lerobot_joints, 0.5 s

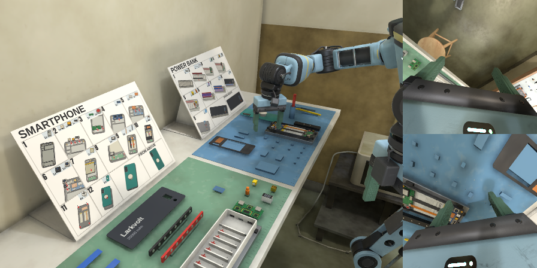R joints 81 50 -69 104 -109 92 -62, 475 -267 876, 0 0 -100, 92 38 0, 82. L joints 124 93 -90 138 -80 100 -119, 290 389 1041, 0 0 -100, -25 97 0, 110. Torso joints 454. Base. Camera 530 855 1418, 15 -87 -46, -98 -17 0
{"right_j1.pos": 80.5, "right_j2.pos": 49.6, "right_j3.pos": -68.5, "right_j4.pos": 104.1, "right_j5.pos": -108.8, "right_j6.pos": 92.2, "right_j7.pos": -61.8, "right_grip.pos": 75, "left_j1.pos": 124.0, "left_j2.pos": 93.1, "left_j3.pos": -89.9, "left_j4.pos": 138.3, "left_j5.pos": -80.4, "left_j6.pos": 99.6, "left_j7.pos": -119.2, "left_grip.pos": 100, "t1.pos": 453.9, "forward.pos": 0.0, "left.pos": 0.0, "turn_left.pos": 0.0}

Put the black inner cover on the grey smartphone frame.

{"right_j1.pos": 84.7, "right_j2.pos": 41.2, "right_j3.pos": -70.9, "right_j4.pos": 93.0, "right_j5.pos": -109.1, "right_j6.pos": 91.9, "right_j7.pos": -83.4, "right_grip.pos": 75, "left_j1.pos": 124.0, "left_j2.pos": 93.1, "left_j3.pos": -89.9, "left_j4.pos": 138.3, "left_j5.pos": -80.3, "left_j6.pos": 99.6, "left_j7.pos": -119.2, "left_grip.pos": 100, "t1.pos": 453.9, "forward.pos": 0.0, "left.pos": -0.1, "turn_left.pos": 0.0}
